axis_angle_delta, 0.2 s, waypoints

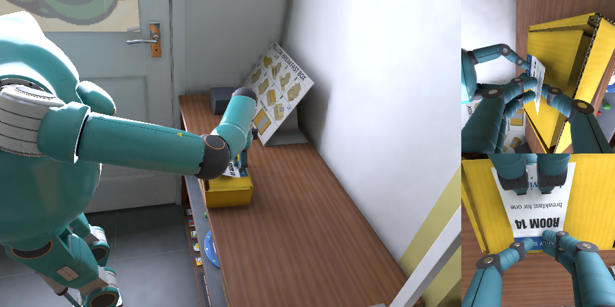R 535 -114 847, 4 -1 -100, 28 96 0, 12, tips 0 -15 145, 12 14 146, -12 14 146. L 453 -92 856, 84 -23 -50, -50 7 -86, 3, tips 0 10 146, 12 -9 145, -12 -11 146. Base. Camera 88 -826 1533, 40 69 -61, 89 -44 8

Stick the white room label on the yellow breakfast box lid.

right position: 0.0 -0.2 -0.8; rotation: -0.32 -0.18 -0.93 0.1; gripper: 2.9; thumb: 0.0 -0.9 0.3; index: 0.0 0.8 0.3; middle: 0.0 0.6 0.2
left position: -0.5 0.1 0.0; rotation: 0.13 0.82 -0.56 0.1; gripper: 0.0; thumb: 0.0 -0.3 -0.1; index: 0.0 0.0 0.0; middle: 0.0 0.0 0.0
base: 0.0 0.0 0.0
